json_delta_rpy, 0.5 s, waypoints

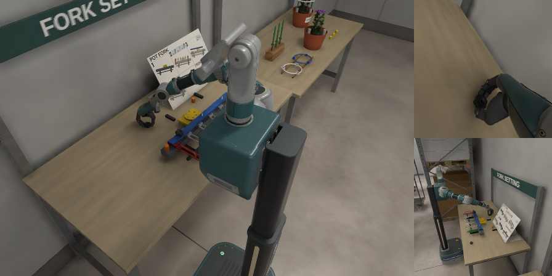R 660 -238 19, 0 0 -100, 89 46 0, 27, tips 15 24 124, 23 67 125, 7 66 125, -10 40 63, -21 39 57. Base. Camera -218 601 1074, 38 -61 -70, -85 -53 0

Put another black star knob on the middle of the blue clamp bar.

{"arm": {"position": {"x": 0.1, "y": 0.4, "z": 25.4}, "grip": 0.13, "thumb": {"thumb_x": 1.0, "thumb_y": 14.4, "thumb_z": -2.7}, "index": {"index_x": -0.8, "index_y": -7.7, "index_z": -1.6}, "middle": {"middle_x": -0.2, "middle_y": -8.7, "middle_z": -2.7}, "ring": {"ring_x": 0.1, "ring_y": -0.1, "ring_z": -4.8}, "little": {"little_x": -0.1, "little_y": 1.0, "little_z": -2.5}}, "base": {"forward": -0.1, "left": -0.1, "turn_left": 0.0}}
